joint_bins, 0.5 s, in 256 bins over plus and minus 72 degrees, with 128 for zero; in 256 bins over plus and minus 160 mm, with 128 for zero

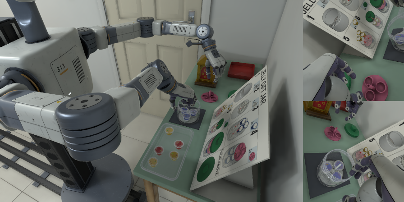R joints 100 18 -104 105 -120 57 -113, 527 68 114, 2 1 -100, 85 53 2, 44, tips 15 18 124, 23 76 125, 6 77 125, -10 40 66, -22 39 59. L joints 85 53 -85 72 110 -59 -40, 653 307 111, 0 -1 -100, -62 79 -1, 17, tips 15 -24 124, 15 -69 125, 7 -44 74, -10 -40 66, -21 -39 60. Torso joints 606. Base. Camera 568 -510 602, -22 76 -61, 97 22 -8

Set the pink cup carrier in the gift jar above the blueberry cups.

130 149 124 150 121 130 135 114 128 130 128 128 127 128 128 127 127 129 129 128 128 128 128 127 130 125 135 120 137 145 46 128 128 128 128 128 128 128 128 128 128 128 128 128 128 128 126 128 128 128
